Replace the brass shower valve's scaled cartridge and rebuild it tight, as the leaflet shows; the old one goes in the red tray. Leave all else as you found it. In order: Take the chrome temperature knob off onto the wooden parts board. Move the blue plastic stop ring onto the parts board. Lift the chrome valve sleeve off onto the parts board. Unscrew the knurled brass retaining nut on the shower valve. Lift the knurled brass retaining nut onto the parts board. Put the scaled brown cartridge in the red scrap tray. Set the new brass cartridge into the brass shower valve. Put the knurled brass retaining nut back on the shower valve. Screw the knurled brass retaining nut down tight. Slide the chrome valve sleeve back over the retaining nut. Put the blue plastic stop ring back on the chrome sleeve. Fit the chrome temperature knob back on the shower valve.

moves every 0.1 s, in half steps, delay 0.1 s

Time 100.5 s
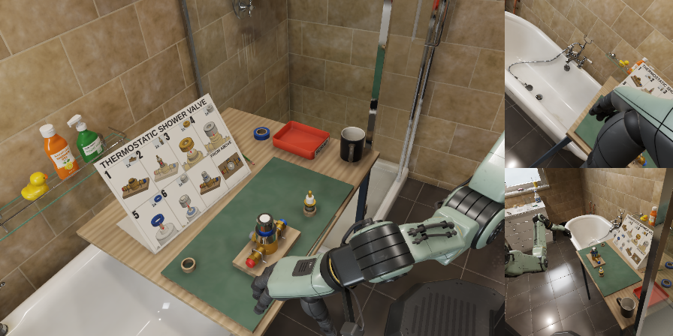C540 R502668342501600500409501542115t519487648i527625649m505626650r484626645e593650379

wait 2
Ri501500500m501500500r500488501
Ri502500500m502500500r500451492
Ri503500500m502500500r502430465
Rm502500500r503441438
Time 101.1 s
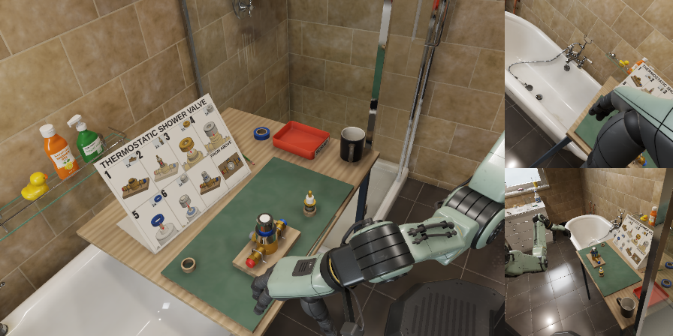C540 R502668342501600500409501542115t519487648i529625649m507626650r483591643e593650379

Rr504473445
hold
Rr500500491
Ri500499500
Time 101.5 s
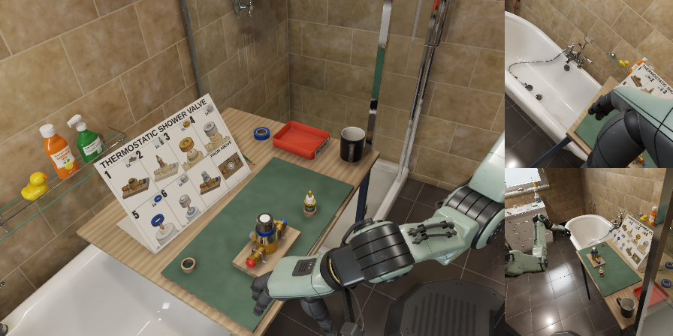C540 R502668342501600500409501542115t519487647i530625649m508626650r487548581e593650379

R499500504t500504501i500494501m500496500
R499500512t500507501i500491501m500493500
R497500526t500510501i500489500m500490500
R493500538t500510500i500490500m500490500
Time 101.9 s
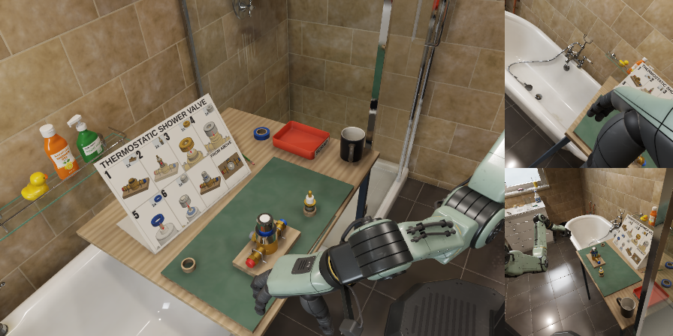C540 R502668344501600500409501542107t520493649i530617650m508620650r487548580e593650380

R489502551t500510500i500490500m500489500
R488502565t500510500i500490500m500489500
R487504575t500511500i500490500m500489500
R486502579t500505500i500496500m500495500
